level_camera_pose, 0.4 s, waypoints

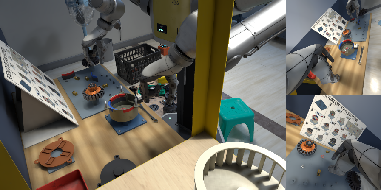R -235 423 894, 0 100 0, -96 0 -27, 12, tips 15 30 134, 17 70 135, 7 47 80, -11 43 71. L 11 387 539, 0 100 0, 98 0 -19, 31, tips 13 -18 134, 16 -83 135, 7 -47 80, -11 -44 71. Base. Camera 553, -5 56 82, 100 8 0
R441606474500600500404500473012t500500500i500500500m500500500r500500500 L503597385500600500598500481031t500500500i500500500m500500500r500500500 B500500500

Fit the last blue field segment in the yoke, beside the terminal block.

R433616487500600500425500433012i499501500m500500499 Lm499501500r500501499
